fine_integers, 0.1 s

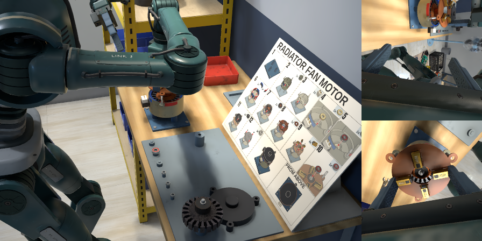R 395 31 135, 0 0 -100, -71 -70 0, 95. L 289 247 178, 19 -79 -59, -24 -62 75, 110. Base. Camera 139 -965 711, 24 78 -57, 96 -29 1
39508,3075,13532,28960,-12161,10,9461,28949,24663,17828,22161,-1635,3430,11000,0,0,0

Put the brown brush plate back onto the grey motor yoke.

39428,3185,13420,28952,-12179,40,8875,28943,24660,17833,22161,-1635,3429,11000,-8,9,-1
